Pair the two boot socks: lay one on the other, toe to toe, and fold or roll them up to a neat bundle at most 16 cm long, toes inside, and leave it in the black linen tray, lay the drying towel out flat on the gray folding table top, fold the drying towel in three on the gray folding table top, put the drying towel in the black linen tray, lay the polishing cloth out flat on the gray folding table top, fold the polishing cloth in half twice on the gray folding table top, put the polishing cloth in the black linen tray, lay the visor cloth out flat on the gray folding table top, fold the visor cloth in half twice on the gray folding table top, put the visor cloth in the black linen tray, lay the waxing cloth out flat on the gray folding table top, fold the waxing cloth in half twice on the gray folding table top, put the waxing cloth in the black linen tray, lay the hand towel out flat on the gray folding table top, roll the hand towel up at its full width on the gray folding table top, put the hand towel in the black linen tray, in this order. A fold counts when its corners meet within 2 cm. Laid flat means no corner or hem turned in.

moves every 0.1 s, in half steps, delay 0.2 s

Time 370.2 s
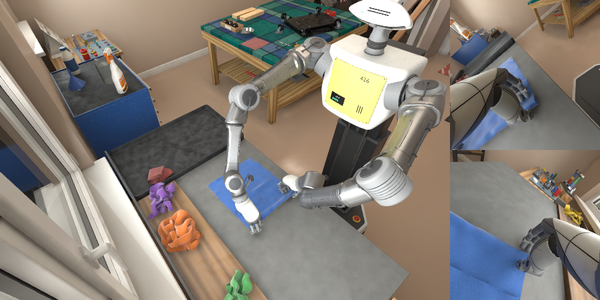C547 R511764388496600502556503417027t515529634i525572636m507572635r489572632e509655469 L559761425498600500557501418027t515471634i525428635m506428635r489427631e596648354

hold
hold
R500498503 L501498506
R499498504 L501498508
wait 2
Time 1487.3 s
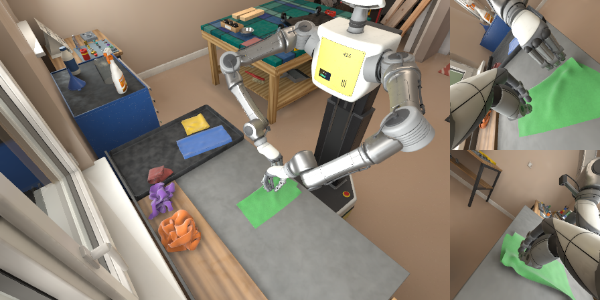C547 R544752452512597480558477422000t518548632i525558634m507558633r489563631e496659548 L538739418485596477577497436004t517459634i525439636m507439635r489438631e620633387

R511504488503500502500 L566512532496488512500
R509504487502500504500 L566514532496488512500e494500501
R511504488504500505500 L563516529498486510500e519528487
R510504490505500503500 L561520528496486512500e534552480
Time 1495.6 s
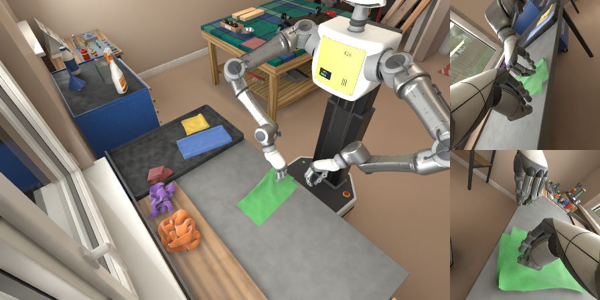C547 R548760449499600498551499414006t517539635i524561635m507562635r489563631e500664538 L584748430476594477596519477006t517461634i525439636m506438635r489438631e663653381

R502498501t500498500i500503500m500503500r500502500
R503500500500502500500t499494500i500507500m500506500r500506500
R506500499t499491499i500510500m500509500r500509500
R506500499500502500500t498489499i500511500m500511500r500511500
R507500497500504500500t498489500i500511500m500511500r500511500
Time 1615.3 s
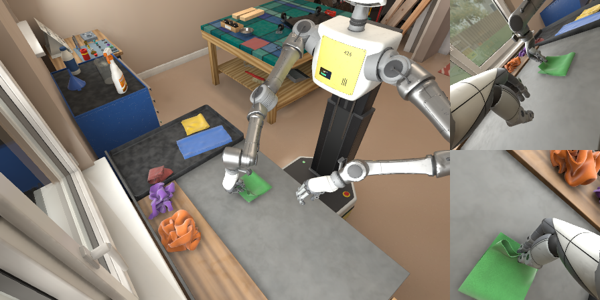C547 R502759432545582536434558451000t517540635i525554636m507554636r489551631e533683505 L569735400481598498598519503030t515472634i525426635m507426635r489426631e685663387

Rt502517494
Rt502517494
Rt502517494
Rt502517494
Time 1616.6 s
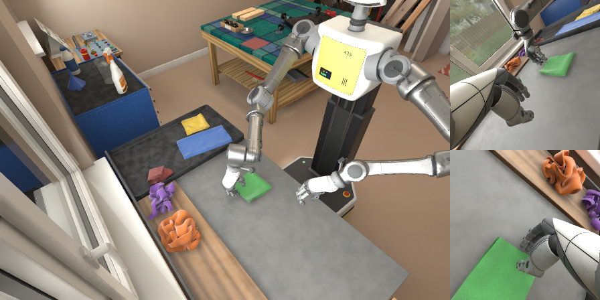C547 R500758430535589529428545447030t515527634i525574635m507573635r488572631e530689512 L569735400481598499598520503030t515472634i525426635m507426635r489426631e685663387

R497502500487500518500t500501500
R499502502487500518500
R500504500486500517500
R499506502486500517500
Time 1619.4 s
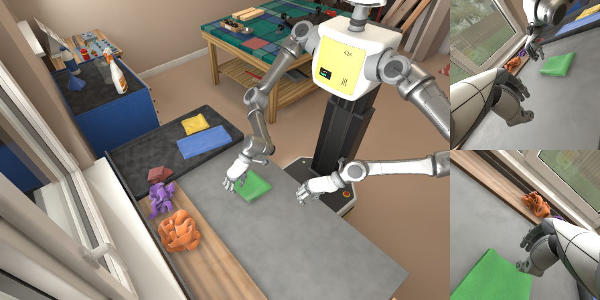C547 R497752428497600501420499440029t515528634i525574635m507573635r488574631e526703533 L569735400481598499598519503030t515472634i525426635m507426635r489426631e685663387

R521464529496496502500
R525468534496494502500
R527474538498494503500e490504535
R523480533
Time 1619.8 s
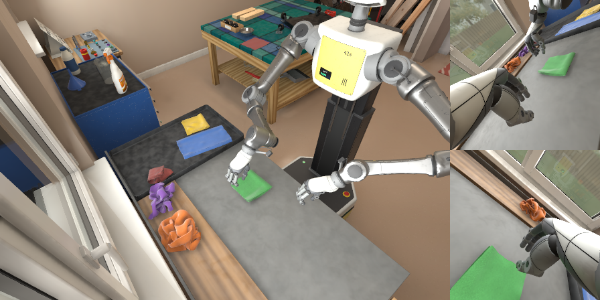C547 R501745433494600498423494437029t515528634i525574635m507573635r488574631e524705540 L569735400481598499598520503030t515472634i525426635m507426635r489426631e685663387

R519486525499498502500
R511492515500498500500
hold
R500498503
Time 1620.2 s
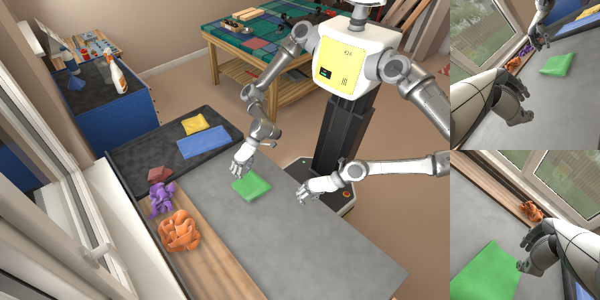C547 R505740439492600496425492435029t515528634i525574635m507573635r488574631e523706547 L569735400481598498598519503030t515472634i525426635m507426635r489426631e685663387

hold
hold
hold
hold
hold
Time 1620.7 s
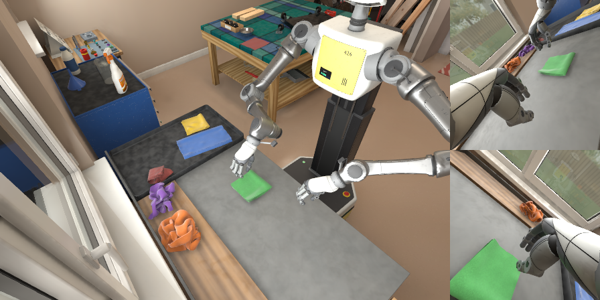C547 R506740440492600497425492434029t515528634i525574635m507573635r488574631e523707547 L569735400481598498598519503030t515472634i525426635m507426635r489426631e685663387

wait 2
R506506502t500498500i500502500m500503500r500502500
R510516502501502498500t499494500i500506500m500506500r500506500
R516528501502504497500t499491500i500509500m500509500r500509500
R520536502503506495500t499492500i500508500m500508500r500508500
R520538502503506495500
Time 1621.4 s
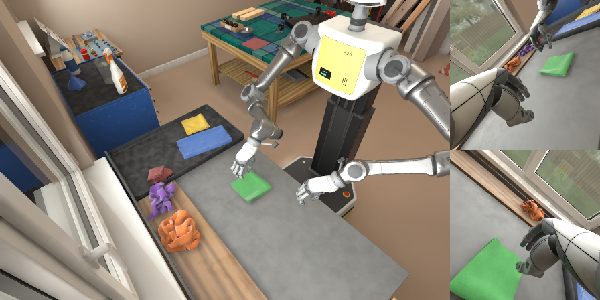C547 R507743440493600497424493435037t514524634i525578635m507577635r488578631e524707547 L569735400481598498598519503030t515472634i525426635m507426635r489426631e685663387

R518538503503506495500
R512540504502506497500
R508542503502506497500e513508492
R507540500501504498500
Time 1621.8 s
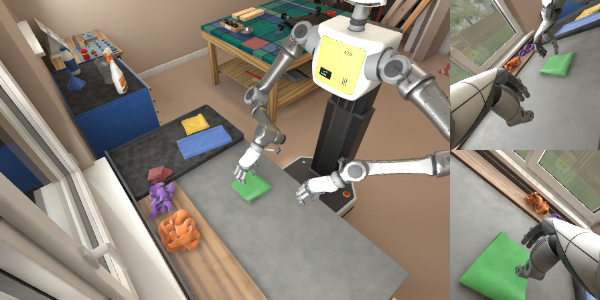C547 R511751440497600501421498438049t513518634i525584635m507584635r488584631e528711545 L569735400481598498598519503030t515472634i525426635m507426635r489426631e685663387

R507538500
R506532502500502500500
R504524501
R503512502
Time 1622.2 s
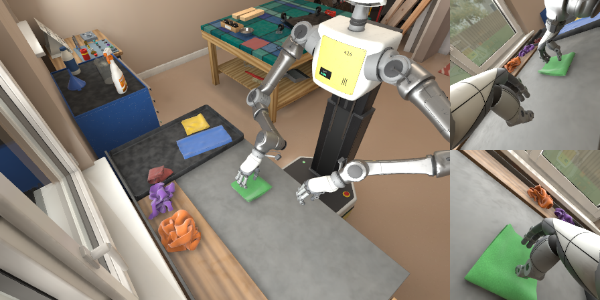C547 R513760440498600502420499440049t513518634i525584635m507584635r488584631e531713545 L569735400481598498598519503030t515472634i525426635m507426635r489426631e685663387

hold
hold
hold
R500500503
hold
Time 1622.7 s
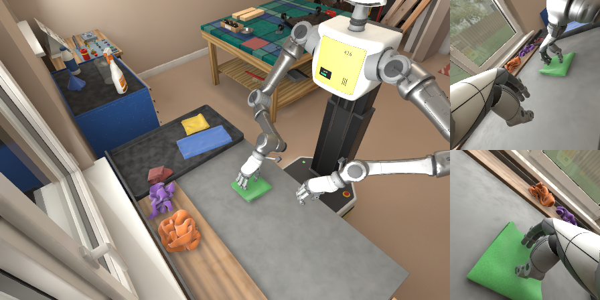C547 R513763440498600502420499441049t513518634i525584635m507584635r488584631e532714545 L569735400481598498598519503030t515472634i525426635m507426635r489426631e685663387

R500502503
R500502503
R500504503
R502504501
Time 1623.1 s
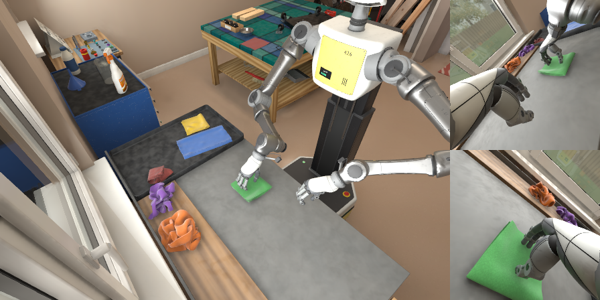C547 R513763440498600502420499441049t513518634i525584635m507584635r488584631e533714545 L569735400481598498598519503030t515472634i525426635m507426635r489426631e685663387

R502502501
R500502503
hold
hold
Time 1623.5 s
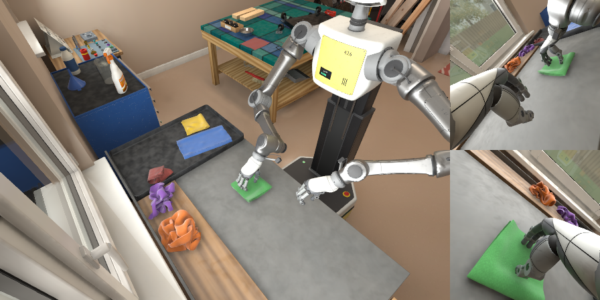C547 R513764440498600502420499441049t513518634i525584635m507584635r488584631e533714544 L569735400481598498598519503030t515472634i525426635m507426635r489426631e685663387

hold
hold
R500502503
hold
Rm499500500
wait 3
R500502503
hold
Rt500500501m500499501
Ri500500501
hold
R502504504m501500500
R504504505
R509502509i500500499
R514502512
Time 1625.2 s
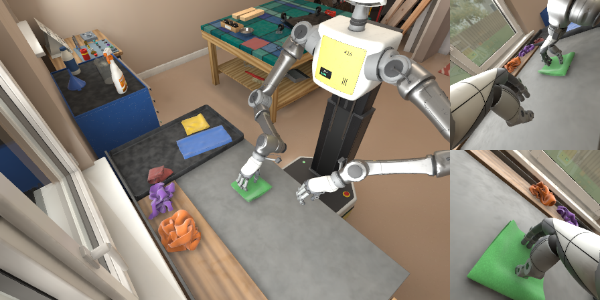C547 R513764440498600502420499441049t513518635i525584636m506583636r488584631e533714544 L569735400481598498598520503030t515472634i525426635m507426635r489426631e685663387

R518502515t500498499i500499499
R523502519
R527502521
R528502522
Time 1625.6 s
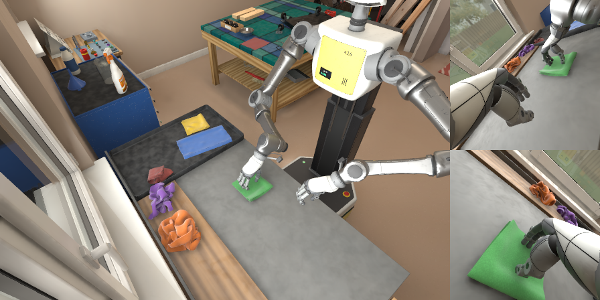C547 R515764441498600502420499441048t513519634i525584635m507584636r488584631e534715546 L569735400481598499598519503030t515472634i525426635m507426635r489426631e685663387

R532502525m499500499
R535502527t500499500
R536502528
R538502529
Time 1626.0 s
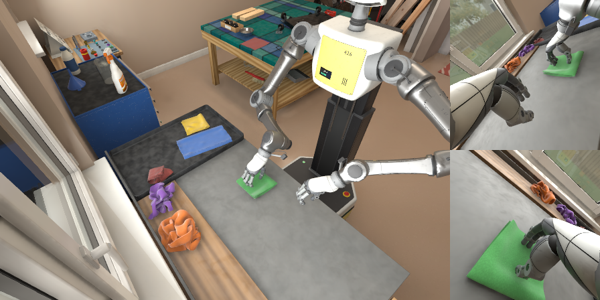C547 R521764445498600501420499441049t513518634i525583635m507584635r488584631e536718550 L569735400481598499598519503030t515472634i525426635m507426635r489426631e685663387

R537502531t500498501m500500501
R537504531
R538504529t499497501
R536504528
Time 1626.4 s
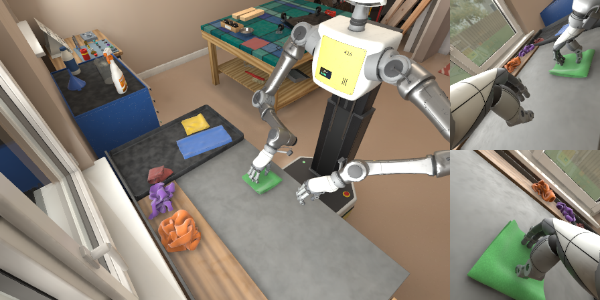C547 R529764451498600501420499441048t513519634i525583635m506584635r488584631e539722555 L569735400481598499598519503030t515472634i525426635m507426635r489426631e685663387

R535504527m501499500
R532504527
R530504523
R527504521t499496500
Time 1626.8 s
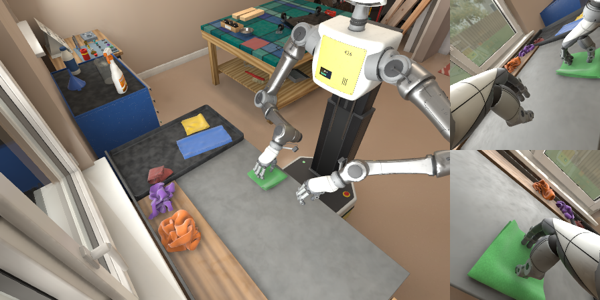C547 R536764456498600501420499441048t513519634i525583635m506584636r488584631e543725559 L569735400481598498598519503030t515472634i525426635m507426635r489426631e684663387

R522504518
R517504514m500499499
R512502511
R509502509m499499500
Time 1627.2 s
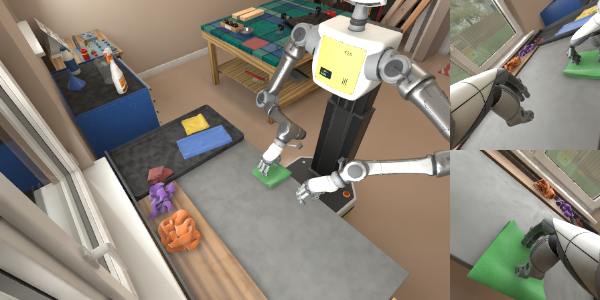C547 R541764460498600502420499441049t513518634i525583635m507584635r488584631e546726562 L569735400481598498598519503030t515472634i525426635m507426635r489426631e684663387

R505502506
Rm500501500
Rm500501500
hold
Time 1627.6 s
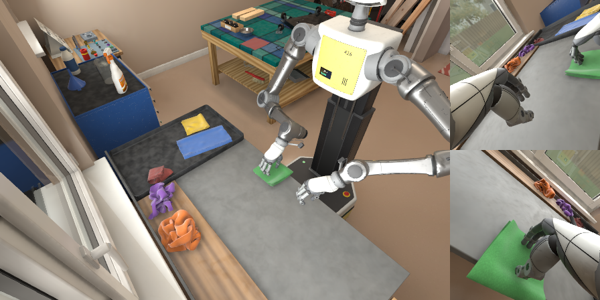C547 R543764461498600502420500441049t513517634i525583635m506583635r488584631e547727563 L569735400481598498598519503030t515472634i525426635m507426635r489426631e684663387

Rt500498500
R502498504t499497500i500501500m500501500r500501500
R502486504
R502472504499500502500
R504460505494500508500t500501500
R508458510490500515500
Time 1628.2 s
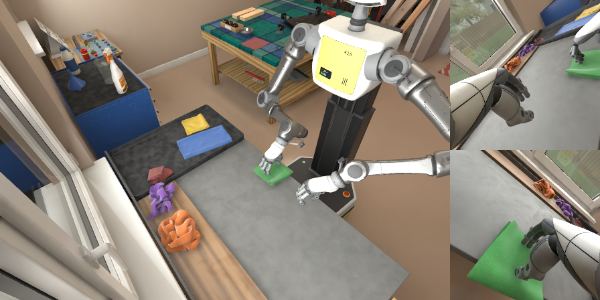C547 R543763462498600502420499441053t513515634i525584635m506584635r488585631e547727563 L569735400481598499598519503030t515472634i525426635m507426635r489426631e684663387

R513460516485500521500t500502500
R518464523483500525500e502504526
R523472526482500526500
R525480527482502526500
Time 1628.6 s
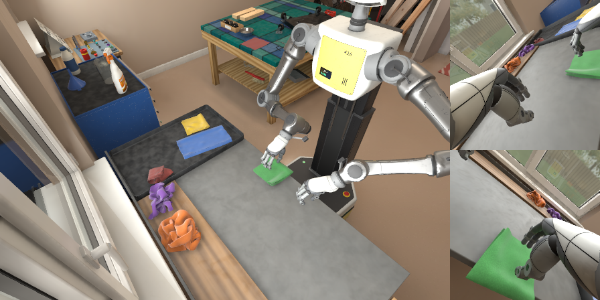C547 R544754463486599493420485441052t513516634i525584635m506584635r488585631e547728565 L569735400481598499598519503030t515472634i525426635m507426635r489426631e684663387

R529488525482500526500
R529498525482500526500e510506531
R530506523482500526500
R532512525480500525500
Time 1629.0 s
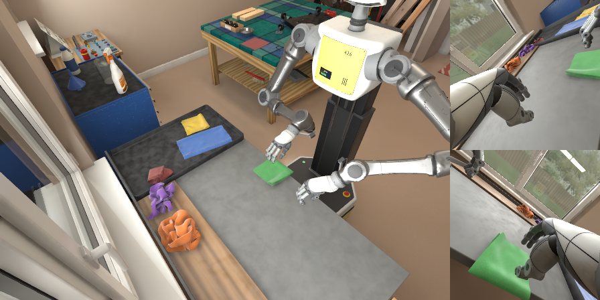C547 R549750468468593480425463445051t513516634i525584635m506584635r488585631e549729572 L569735400481598499598519503030t515472634i525426635m507426635r489426631e684663387

R533518526480500525500
R533522526482500526500
R530524526482500526500e511502515
R529528525482500526500
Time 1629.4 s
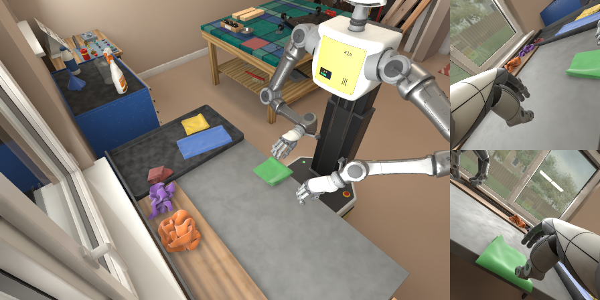C547 R554752472452581468434442452051t513516634i525584635m506584635r488585631e553731579 L569735400481598499598519503030t515472634i525426635m507426635r489426631e684663387

R526530523482500526500
R525534517483498525500
R520542514484498523500
R515548510486500520500
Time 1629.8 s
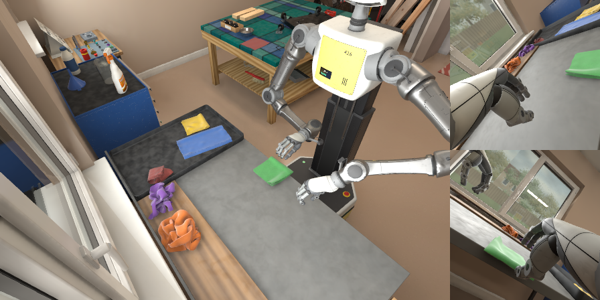C547 R560758476437565457447424462051t513516634i525584635m506584635r488585631e556732581 L569735400481598498598519503030t515472634i525426635m507426635r489426631e684663387

R511546508490500515500
R505534506493500510500
R502518504497500505500
hold
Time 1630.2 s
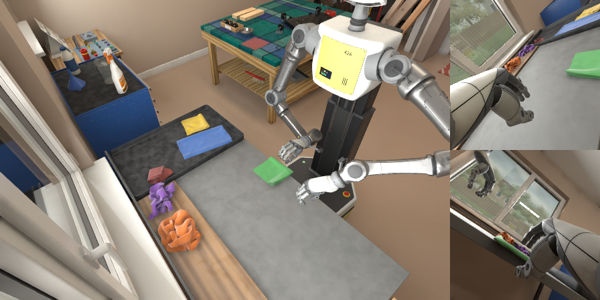C547 R562767478429552452458414469051t513516634i525584635m506584635r488585631e560733579 L569735400481598498598519503030t515472634i525426635m507426635r489426631e684663387

hold
R497498498
R490500493
R485500487
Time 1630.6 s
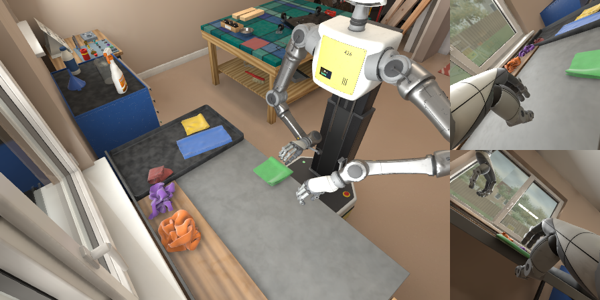C547 R562768478429550451459414470051t513516634i525584635m506584635r488585631e562734578 L569735400481598498598519503030t515472634i525426635m507426635r489426631e684663387

R482500485e485496482
R477500484
R475500483
R475500483
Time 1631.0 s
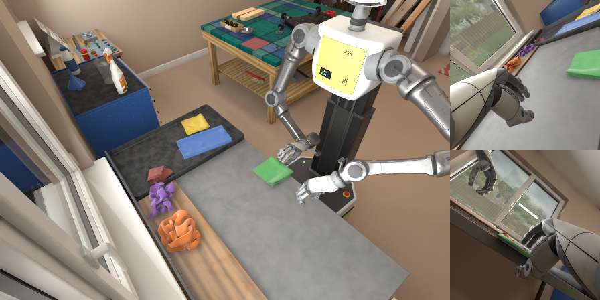C547 R559768474429550451459414470051t513516634i525584635m506584635r488585631e560733576 L569735400481598498598519503030t515472634i525426635m507426635r489426631e684663387

R476500486
R481498489
R486498492
R492498497
